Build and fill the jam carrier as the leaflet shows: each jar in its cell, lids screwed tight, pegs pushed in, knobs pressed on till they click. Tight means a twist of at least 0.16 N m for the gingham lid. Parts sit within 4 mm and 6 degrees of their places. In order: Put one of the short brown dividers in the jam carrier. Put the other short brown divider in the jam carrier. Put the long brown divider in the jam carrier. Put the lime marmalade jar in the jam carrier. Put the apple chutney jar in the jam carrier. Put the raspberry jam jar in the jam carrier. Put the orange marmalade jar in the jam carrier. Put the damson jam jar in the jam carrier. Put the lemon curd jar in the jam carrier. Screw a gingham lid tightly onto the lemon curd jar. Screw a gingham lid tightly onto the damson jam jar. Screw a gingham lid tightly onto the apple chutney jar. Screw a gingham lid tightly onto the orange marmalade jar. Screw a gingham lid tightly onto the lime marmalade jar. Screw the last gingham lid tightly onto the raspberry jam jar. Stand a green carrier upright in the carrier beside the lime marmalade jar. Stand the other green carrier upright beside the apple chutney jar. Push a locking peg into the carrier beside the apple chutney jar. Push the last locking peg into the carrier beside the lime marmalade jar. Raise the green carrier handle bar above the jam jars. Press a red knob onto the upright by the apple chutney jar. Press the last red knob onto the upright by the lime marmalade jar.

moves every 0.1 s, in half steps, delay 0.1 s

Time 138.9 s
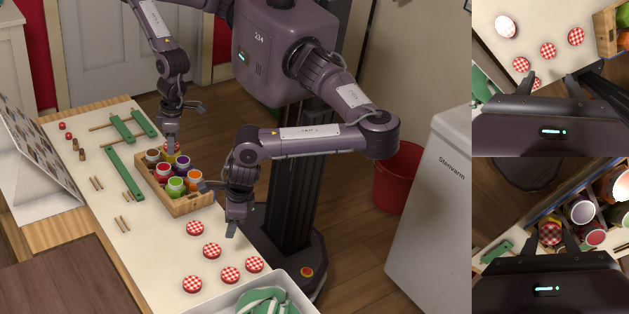C540 R471796615499600500502500400049e439692672 L514788529491599515497485599061e592702522

R499502502500582500500
R499502502500600500500
R499504502500610500500
R501504503500614500500e496522502
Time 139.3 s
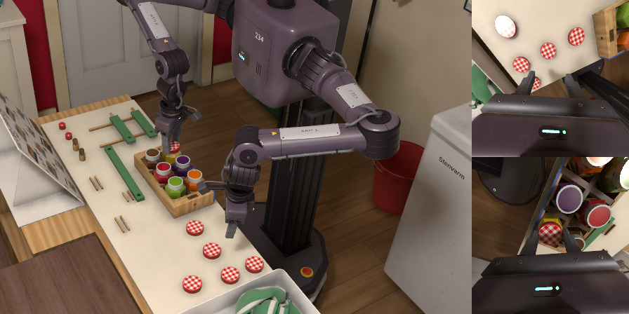C540 R471796615500600501447500415048e438695672 L514788529491599515497485599061e592702522

R500504504499614502500e501500498
R500504504500614500500
R501504503500616500500e498514499
R501504503502616501500e501496494
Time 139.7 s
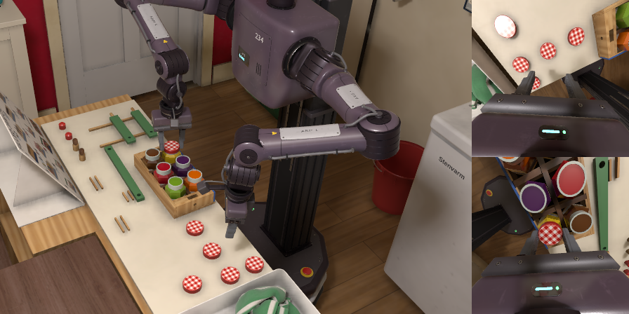C540 R471796615500600501401500485048e438697673 L514788529491599515497485599061e592702522

R498504503500614500500
R498504503500614500500e499510502
R498504503502616501500e501496494
R498504503501616503500
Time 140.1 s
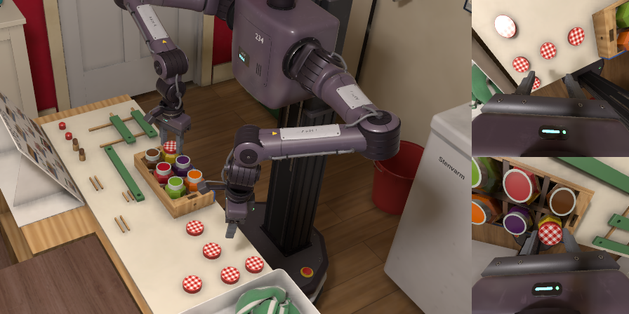C540 R471796615501600500425500566048e438698674 L514788529491599515497485599061e592702522

R498504503501614503500e498512499
R498504503502614501500e500498496
R498504503502616501500e501500494
R500504504502616501500
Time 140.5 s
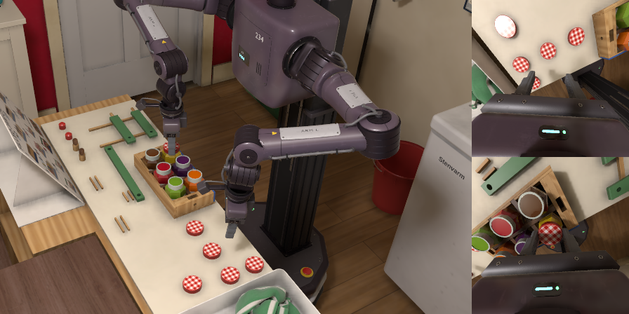C540 R471796614501600500514500599048e437698674 L514788529491599515497485599061e592702522

R500504504500614500500e499512502
R499504506500614500500e501498498
R499504506502614501500
R500504504502610501500e498512499
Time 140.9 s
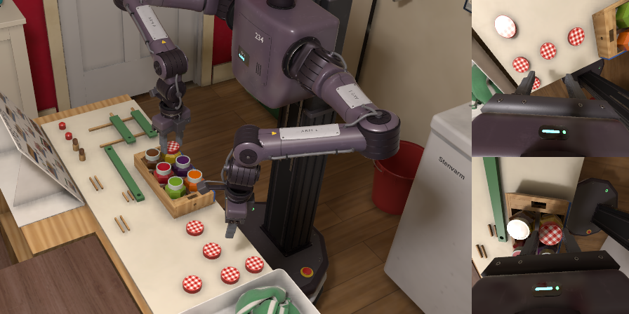C540 R471796614501600499578500562048e437699674 L514788529491599515497485599061e592702522

R500504504500600500500e502492497
R500504504500588500500
R500502504500572500500
R501502503500556500500
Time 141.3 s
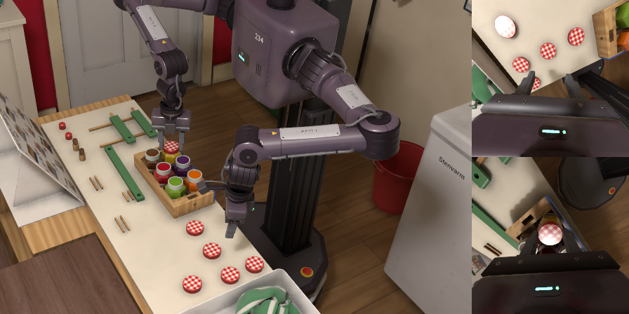C540 R471797615500600500599500485049e437700675 L514788529491599515497485599061e592703522

R501502503500544500500
R501502503500532500500e499504497
R501502503500518500500
hold
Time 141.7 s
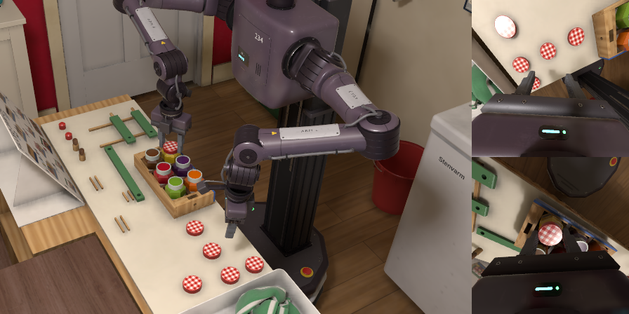C540 R471797615500600500592500460049e437701675 L514788529491599515497485599061e592702522

hold
hold
R501500503500480500500
R501500503500462500514
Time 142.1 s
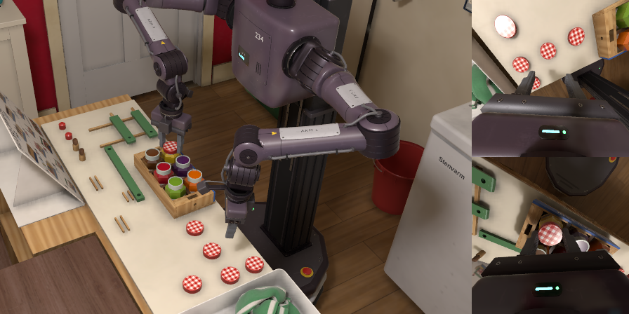C540 R471797615500600500591500460048e437701674 L514788529491599515497485599061e592702522

R501500503500472500507
hold
hold
hold
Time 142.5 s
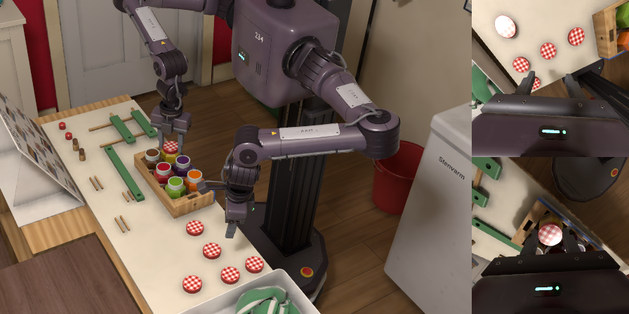C540 R471797615500600500597500475048e437701674 L514788529491599515497485599061e592702522

hold
hold
R502500501
hold
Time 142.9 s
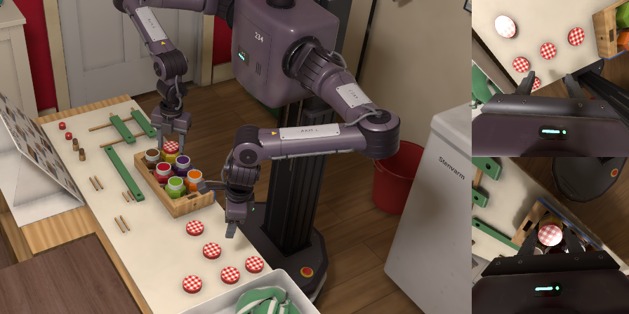C540 R471797615500600500597500475055e437701674 L514788529491599515497485599061e592702522

hold
hold
R501484503e503476499 L495496504499486497506
R499468506498498499500e507454504 L488498504497470493500
R487466520498488499500e502460527 L478518505493448489500
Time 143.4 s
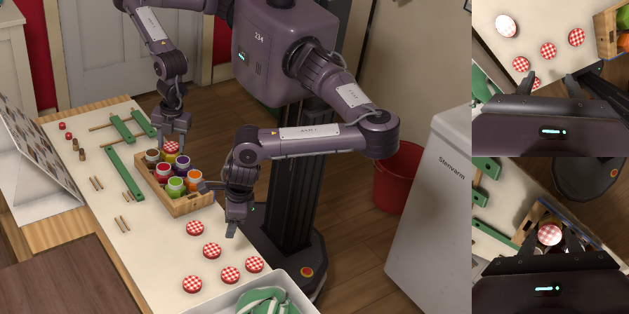C540 R471796615500600500597500475055e437699674 L514788529491599514493485599061e591702522

R473474537497478498500e497476555 L468542506491430485500
R453478558495466497500 L466558505491426485500
R440478576495456497500 L471562506490430489497e424512491
R435482587494450499500 L481550507491450495500e449518495
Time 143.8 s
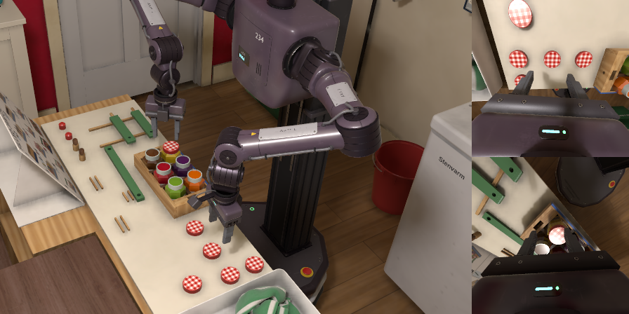C540 R463789624502600497600498496055e437691694 L506798529498600504442495581067e574700519

R434484589491446499500 L490534505494474499500
R433486590491444499500 L499520502497488498500
R430488591491444499500 L499510502
R429494590490446501500 L500504500
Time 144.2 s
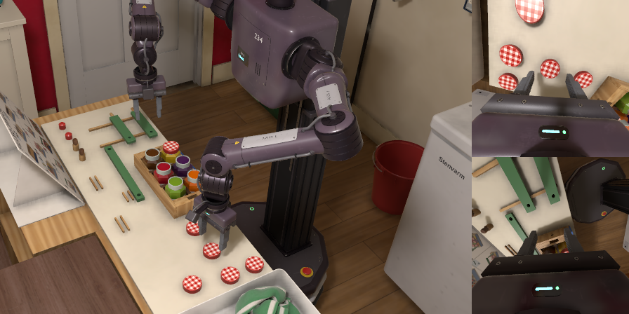C540 R450786641505600492595498531055e442693716 L504805530500600500427500569064e569702518

R430496588492446502500
R437500581491450504500
R447504568491456504500
R461506551495468504500
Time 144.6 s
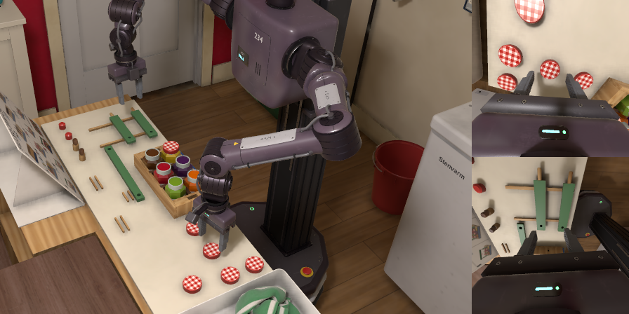C540 R434785660508599487575503566055e453700737 L504806530500600500427500569064e569702518

R476508532498480503500
R488508516499490502500
R496506507500496500500
hold
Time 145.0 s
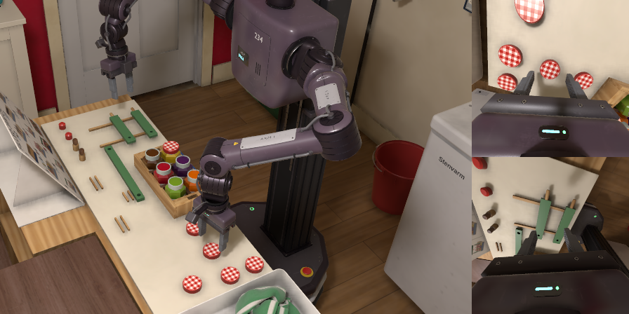C540 R428787668509598485563506578055e457703741 L504805530500600500427500569064e569702518

hold
hold
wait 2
R504498498
hold
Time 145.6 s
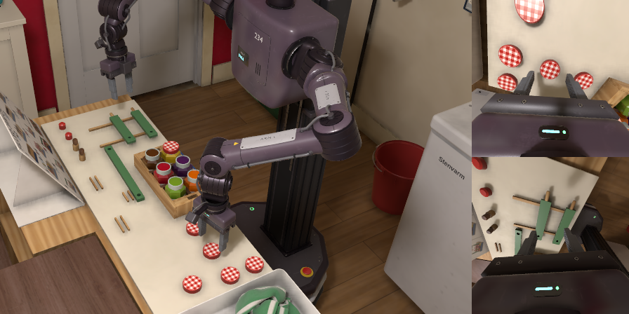C540 R427788668509598485562506578055e457703741 L504805530500600500427500569064e569702518

hold
hold
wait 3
L503518502499498502500e498518499
Re498492496 L505538503e496528495
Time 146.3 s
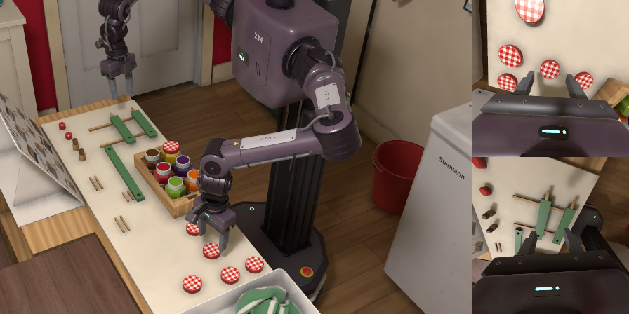C540 R428788668509598485562506578055e456703741 L504806530500600500427500568064e569702518

L503540502e489524498
L500532500
L502524501
L502512501
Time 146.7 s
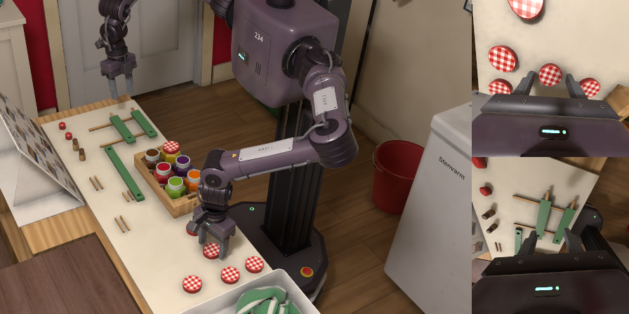C540 R428788668509598485562506578055e456702741 L504814530500600500427500568064e568707518

hold
hold
L502500501500500500460
L502500501500500500460
L502498501500500500460
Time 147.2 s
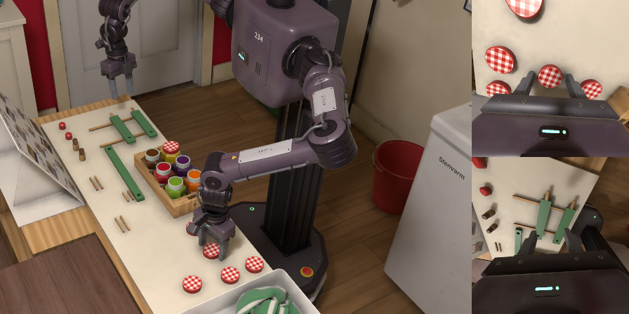C540 R428787668509598485562506578055e456702741 L504816530500600500427500568064e567708518

L502498501500500500460
L502498501500500500460
L503498499500500500490
L503498499500500500490
L502500501500500500490
hold
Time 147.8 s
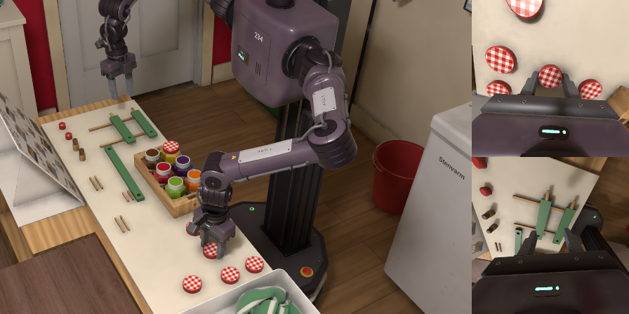C540 R428787668509598485562506578055e456702741 L505815530500600500427500568048e567708518

hold
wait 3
L500482504500496500500
L497466512500488500500
L490456536500470500500
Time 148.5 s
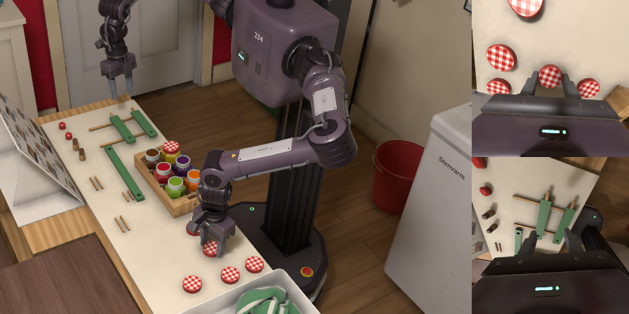C540 R428787668509598485562506578055e456702741 L504812531500600500424500565048e568707518

L482450560500450500500
L475446579500432500500
L470446592500422500500e442484507
L468450598500416500500e431484509
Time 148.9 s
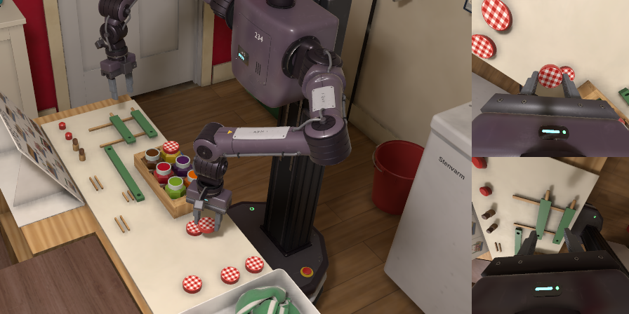C540 R428788668509598485562506578055e456702741 L499802545499600500404499529048e564705518

L467452600503412499500e425488515
L467458600503412499500e416484522
L468460598502414501500e412458533
L468464598502414501500e410448544
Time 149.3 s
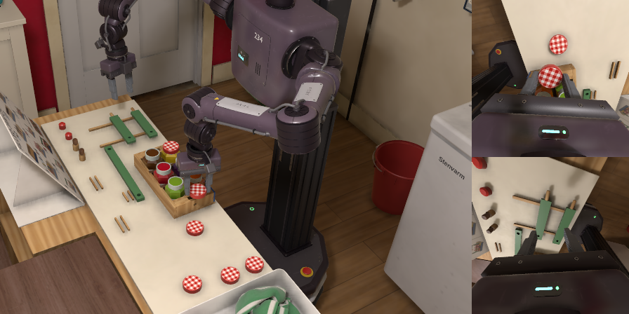C540 R428787668509598485562506578055e456702741 L492792567499600500406499465048e548702522

L470468599503414499500e409448557
L468474598503414499500e415452563
L469480593500416500500e422458567
L476494577500430500500e437480557
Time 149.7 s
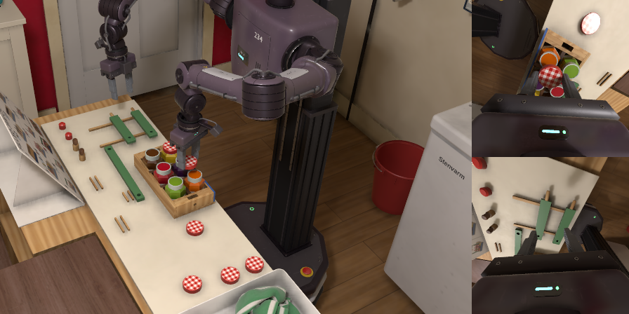C540 R428788668509598485562506578055e456702741 L484786589500600499447499415048e528690533

L483506558502448501500e454508537
L492516533502468501500e472518518
L498524511e483520508
L502520501502498501500e492512505
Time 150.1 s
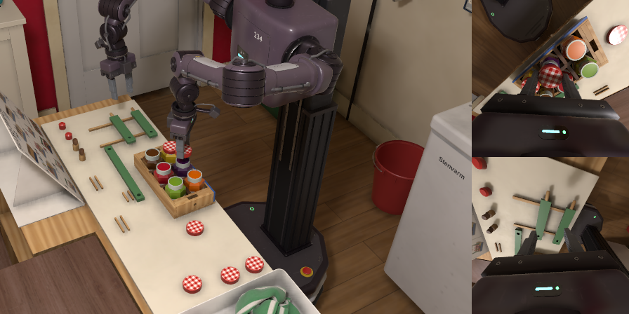C540 R428788668509598485562506578055e456702741 L480788600500600499478499402048e517689543

L503512499e497506501
L503506499
hold
hold
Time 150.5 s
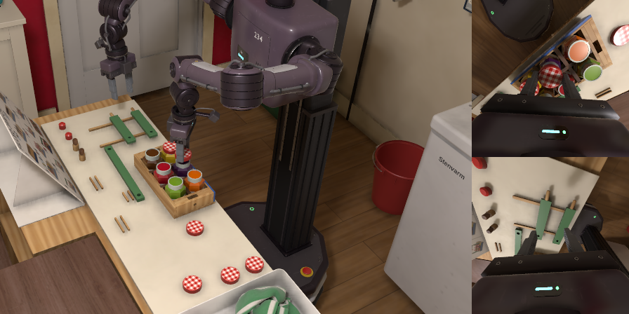C540 R428788668509598485562506578055e456702741 L480791600500600500478500402048e516691543

hold
L503498499
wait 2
L503506499
L501512498498498499500
L501516498
L503518499501500498500
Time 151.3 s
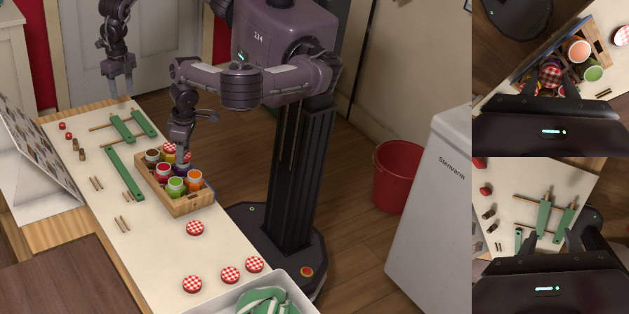C540 R428788668509598485562506578055e456702741 L480792600500600500479500402048e516691543

L503516499
L503510499
L503506499
L502504501499504502500
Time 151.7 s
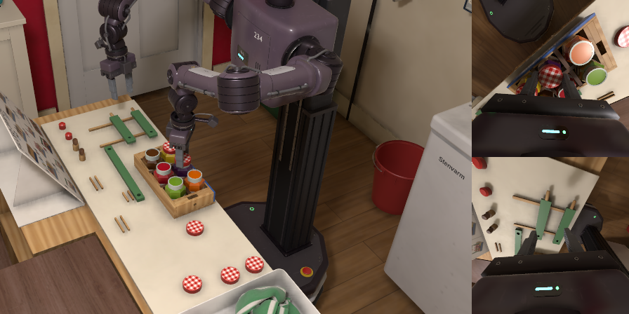C540 R428788668509598485562506578055e456702741 L480795600501600500479500402048e515694543

L502502501499528502500
L502502501500554500500
L504502498500580500500e497478512
L504502498500600500500
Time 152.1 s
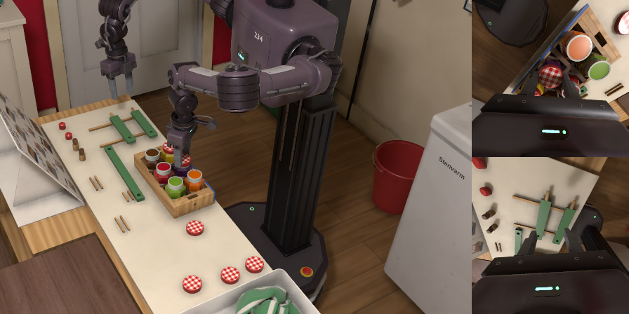C540 R428788668509598485562506578055e456702741 L480796600500600499459500409048e514693544

L505502499500610500500
L503502499500614500500e494474517
L503502499500614500500
L503502499500614500500e495470523
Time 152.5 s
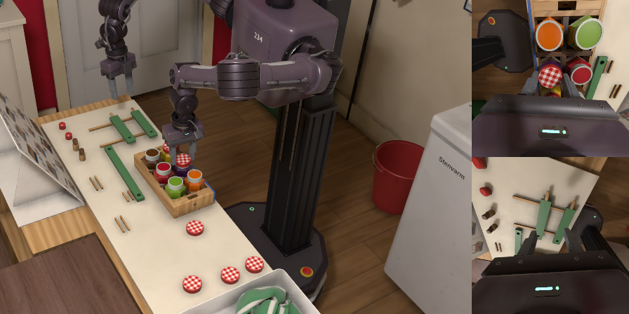C540 R428787668509598485562506578055e456702741 L480796600500600499406500467048e514687547

L503502499500616500500
L503502499500616500500e496468526
L503502499500614500500
L503502499499614502500
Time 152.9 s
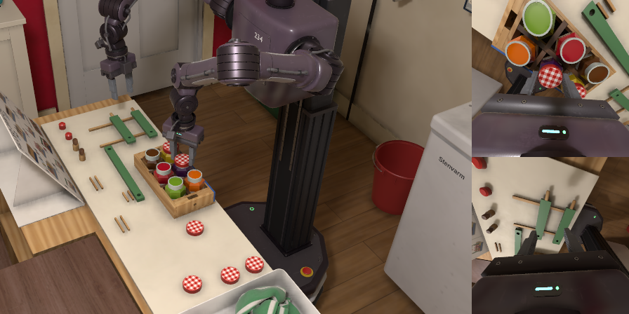C540 R428787668509598485562506578055e456702741 L480796600500600500420500560048e513678553

L503502499499614502500e498472527
L503502499500614500500
L503502499500614500500e497474531
L503502499500614500500e497488517
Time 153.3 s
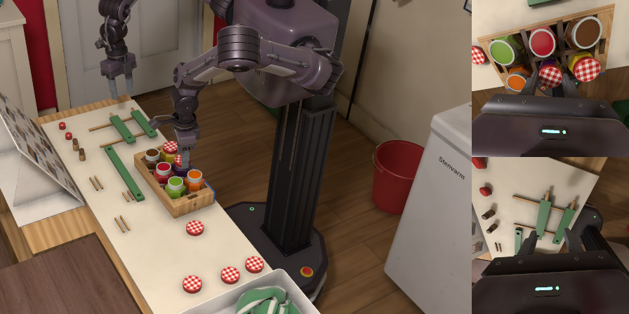C540 R428788668509598485562506578055e456702741 L480796600499600500484500599048e513673557

L502502501500614500500e497504501
L502502501500614500500e497504501
L502502501500614500500e497506498
L502502501500614500500
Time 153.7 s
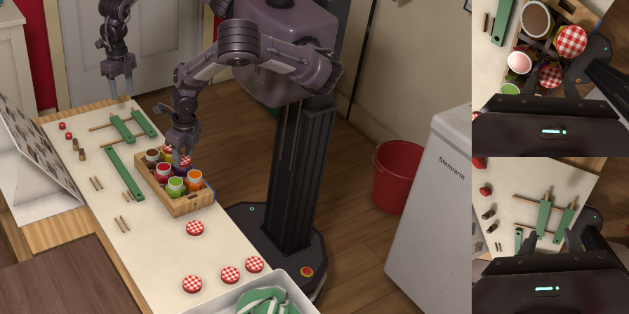C540 R428788668509598485562506578055e456702741 L480796599499600500565500576048e513672559

L502502501500612500500e497504501
L502502501500608500500
L502502501503600499500e498508496
L503502499500588500500
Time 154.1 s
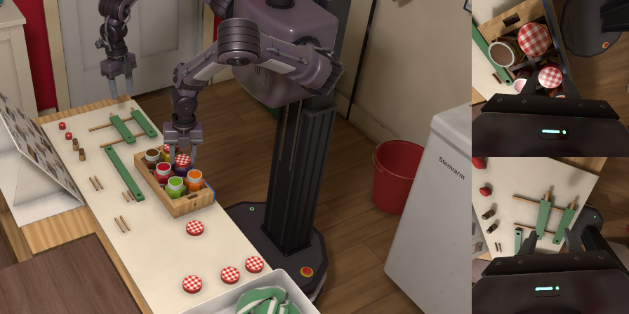C540 R428788668509598485562506578055e456702741 L480796600500600500600500501048e513671560

L504502500500570500500
L504502500500554500500
L504502500500544500500
L505500499500534500500
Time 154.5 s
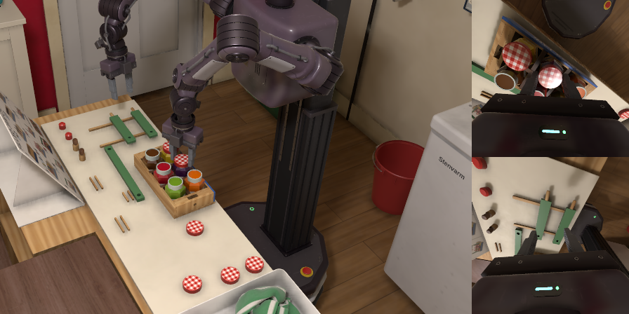C540 R428788668509598485562506578055e456702741 L480797600500600500587500450049e513670562

L505500499500520500500
hold
hold
L504500498500480500500
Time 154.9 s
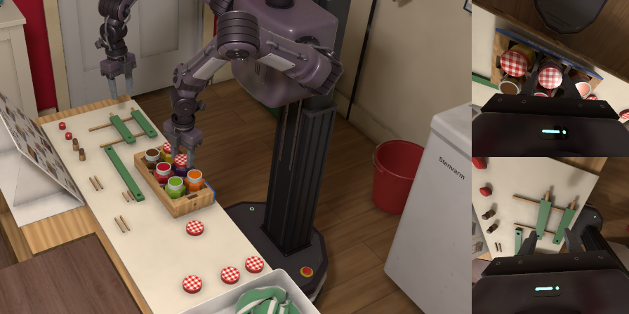C540 R428788668510598485562506578055e456702741 L480797600500600500578500438049e513669563

L504500498501462498514
L503500499500472500506
hold
hold
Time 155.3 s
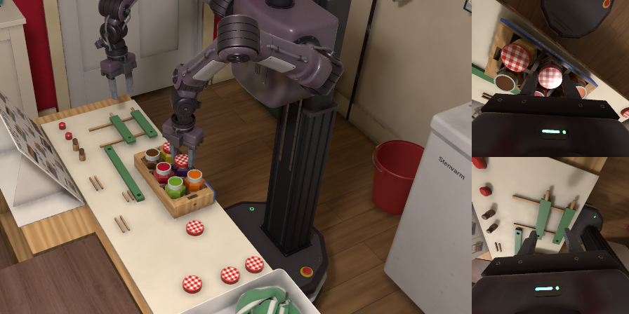C540 R428787668509598485562506578055e456702741 L480797600500600501588500452048e513670561

hold
hold
hold
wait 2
L503480499500500500509
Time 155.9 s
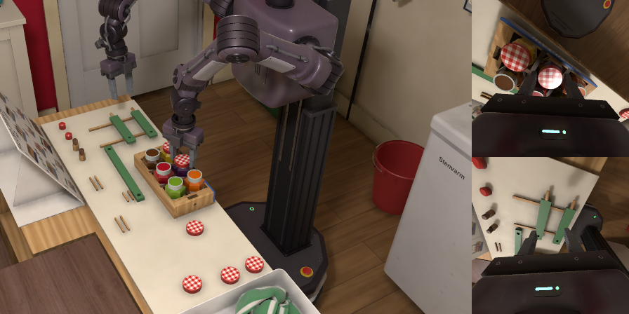C540 R428788668509598485562506578055e456702741 L480797600500600500588500453054e513671561

L503464495500494500500
L508462479500472500500
L512466461500446500500
L515476441500420500500e540516431
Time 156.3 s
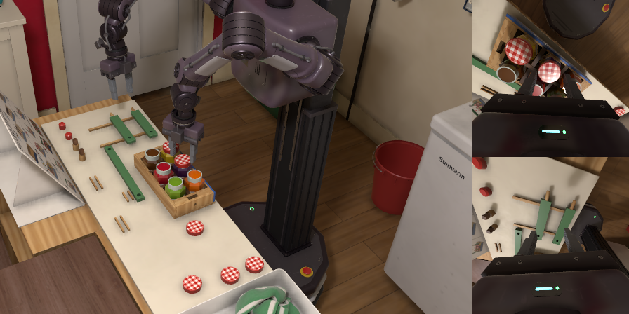C540 R428788668510598485562506578055e456702741 L481791598500600500592500461054e517667559

L519488427500400500500e546536413
L521498419500392500500e550552414
L523504420500392500500e553544429
L522510422498392499500e550544441
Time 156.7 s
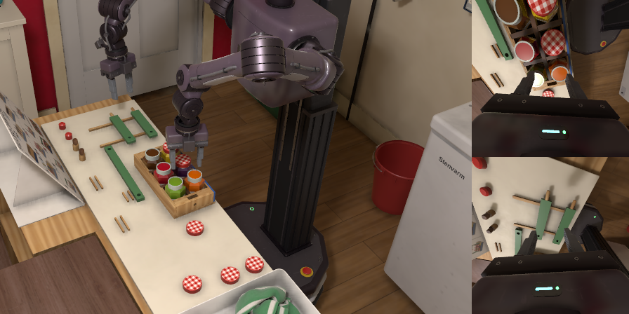C540 R428788668509598485562506578055e456702741 L484788583500600501595500532063e528673541

L522516422498392499500e553552444
L522524422500392500500
L520530421500394500500e553558455
L520540425498400499500e544560463
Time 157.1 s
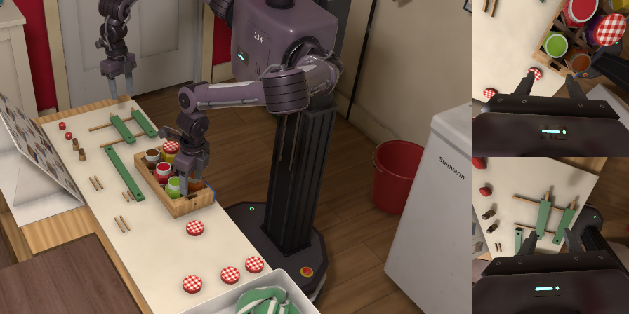C540 R428788668510598485562506578055e456702741 L488792565500600501540499592063e541684528

L519548434498412499500
L513546456499440502500
L508538479499468502500
L504524493500486500500
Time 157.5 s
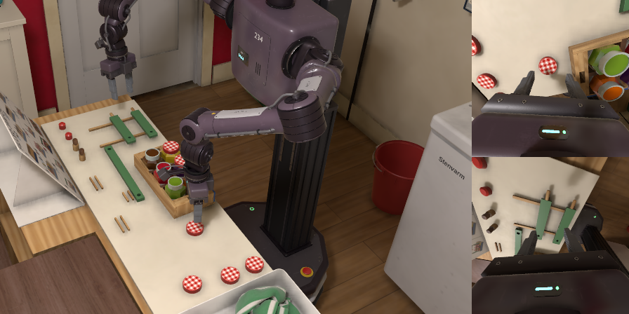C540 R428787668509598485562506578055e456702741 L492801551500600500477500597063e549695522

L501514498
Le496512500
hold
hold
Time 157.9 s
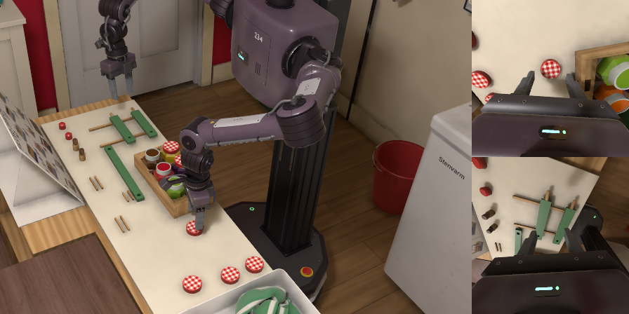C540 R428788668509598485562506578055e456702741 L492805550500600500471500596063e549698522

hold
hold
hold
L504518500499500502500e496520500
L504538500e498538496
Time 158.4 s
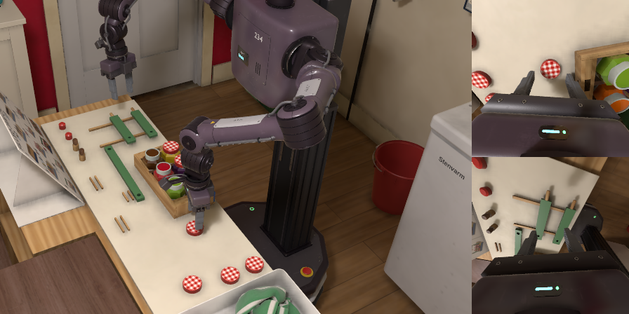C540 R428788668509598485562506578055e456702741 L492806550500600500471500596063e549698522

L503542499
L503534499
L502522501
L502512501
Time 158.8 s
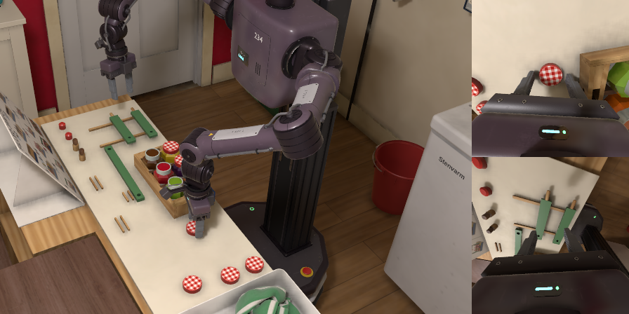C540 R428788668509598485562506578055e456702741 L492814550500600500471500596063e548705521

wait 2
L503498499500500500460
L503500499500500500460
L502500501500500500460
hold
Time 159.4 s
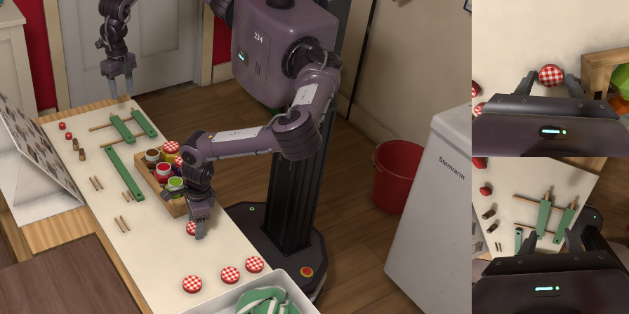C540 R428788668509598485562506578055e456702741 L492815550500600500471500596063e548705521

L501498498500500500460
L503498499500500500490
L502498501499500502490
L502498501499500502490
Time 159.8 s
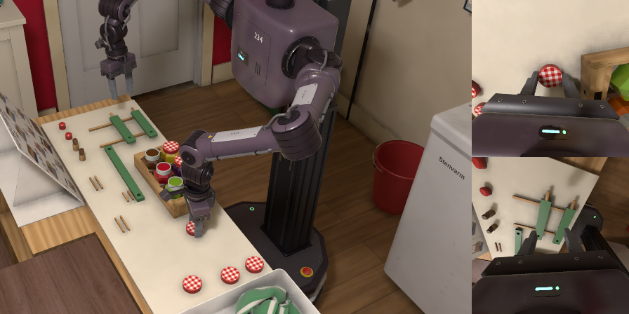C540 R428788668509598485562506578055e456702741 L492815550500600500471500596048e548705521

L503500499500500500500
hold
hold
hold
L502498501
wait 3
L502478501
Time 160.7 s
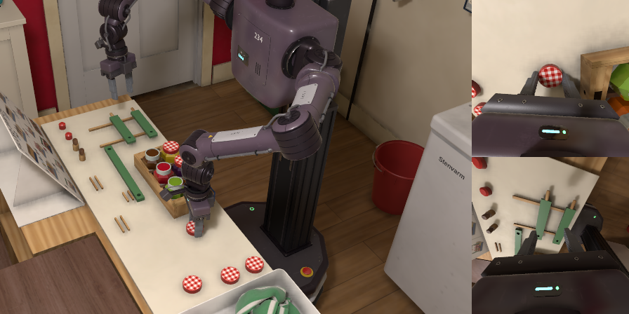C540 R428788668509598485562506578055e456702741 L492815550500600500471500596048e548705521

L501454503500494500500
L494430513500478500500
L485416528500462500500
L472414546500436500500
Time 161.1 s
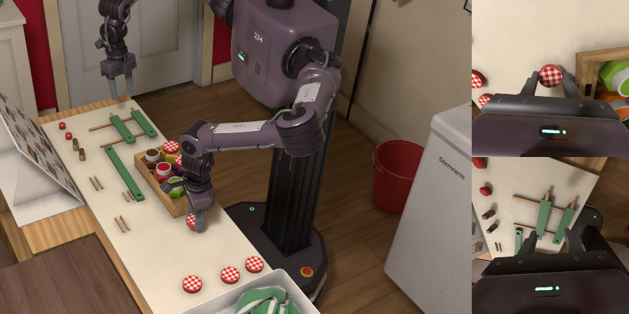C540 R428788668509598485562506578055e456702741 L492806552499600500464500593048e550702521

L462422561501414498500e449462523
L460438569501406498500e437456530
L460454569501402498500e436458536
L459466571500400500500e434462542
